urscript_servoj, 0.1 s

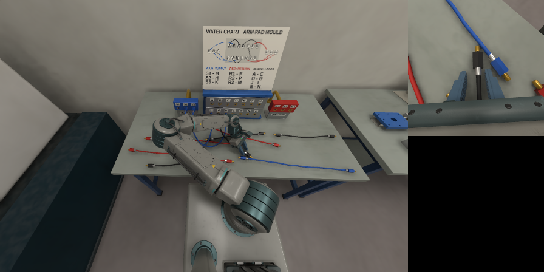R joints -56 83 -71 122 58 58 79, 391 -92 817, -36 -45 -82, -78 63 0, 30. Torso joints 538. Base. Head 0 55. Camera -4 150 1538, 57 0 -82, 0 -100 0
servoj([-0.9745, 1.4546, -1.2421, 2.1335, 1.0120, 1.0208, 1.3802])
rq_move(185)
set_torso([0.538])
set_base([0.000, 0.000, 0.0000])
set_head([-0.0014, 0.9613])

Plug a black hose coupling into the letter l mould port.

servoj([-0.9674, 1.4495, -1.2407, 2.1340, 1.0134, 1.0250, 1.3784])
rq_move(178)
set_head([-0.0014, 0.9600])
